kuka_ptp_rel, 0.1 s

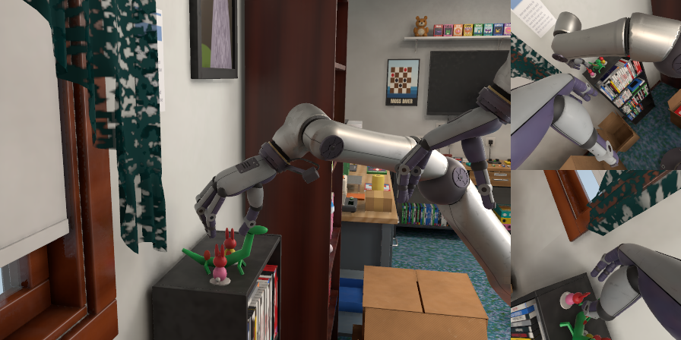R joints -23 36 50 -36 58 -2, 672 -193 117, 22 -24 -95, 93 34 13, 49, tips 16 18 137, 25 84 138, 6 84 138, -15 85 134. L joints -67 13 74 -30 81 35, 319 -34 214, 0 0 -100, -88 48 0, 106, tips 17 12 136, 28 -115 137, 5 -116 138, -18 -116 134. Camera 663 749 404, -5 -98 -18, -100 5 0

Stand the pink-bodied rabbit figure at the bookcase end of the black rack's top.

R: PTP_REL {A1 -0.01, A2 -0.03, A3 0.05, A4 -0.02, A5 -0.01, A6 0.03}
R: GRIP(49.6)
